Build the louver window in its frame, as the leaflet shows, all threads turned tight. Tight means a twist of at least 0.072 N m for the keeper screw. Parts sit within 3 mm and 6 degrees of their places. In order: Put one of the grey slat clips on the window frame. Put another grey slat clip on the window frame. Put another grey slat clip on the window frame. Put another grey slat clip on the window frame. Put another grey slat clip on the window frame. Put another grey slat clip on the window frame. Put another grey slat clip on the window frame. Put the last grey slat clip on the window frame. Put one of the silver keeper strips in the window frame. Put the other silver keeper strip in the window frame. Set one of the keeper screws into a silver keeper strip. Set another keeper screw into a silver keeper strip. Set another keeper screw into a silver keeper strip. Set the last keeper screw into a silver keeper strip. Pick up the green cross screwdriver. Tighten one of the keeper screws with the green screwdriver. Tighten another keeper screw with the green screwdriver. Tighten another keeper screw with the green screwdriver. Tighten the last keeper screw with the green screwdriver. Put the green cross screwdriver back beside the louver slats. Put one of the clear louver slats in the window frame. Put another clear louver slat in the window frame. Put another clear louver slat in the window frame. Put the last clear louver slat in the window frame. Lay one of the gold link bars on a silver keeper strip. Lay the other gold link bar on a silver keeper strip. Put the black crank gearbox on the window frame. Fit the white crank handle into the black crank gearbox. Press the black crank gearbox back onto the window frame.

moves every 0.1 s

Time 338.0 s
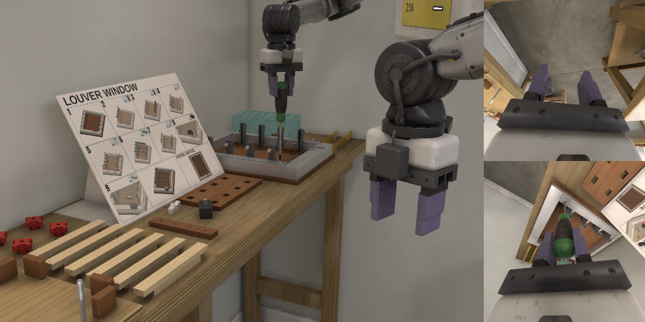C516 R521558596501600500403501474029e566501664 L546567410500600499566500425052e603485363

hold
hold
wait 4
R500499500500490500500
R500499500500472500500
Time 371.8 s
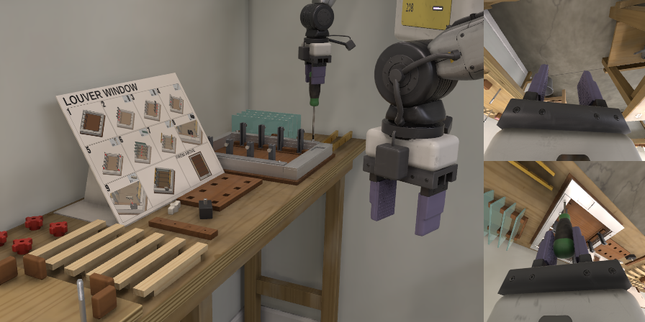C516 R549559651501600501531501405029e583439657 L546567410500600499566500425052e603485363

hold
R500502500
hold
R500501500
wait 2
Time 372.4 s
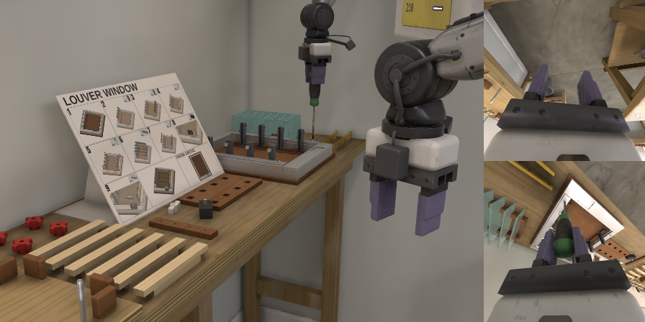C516 R549559651501600501531500405029e583439657 L546567410500600499566500425052e603485363

R501502499
hold
R500501499
R500501500
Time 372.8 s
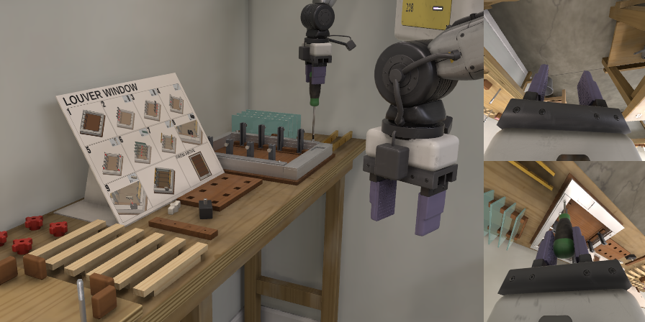C516 R549559651500600501531501405029e583439657 L546567410500600499566500425052e603485363

hold
R500502500
hold
R500501500
hold
R500502501
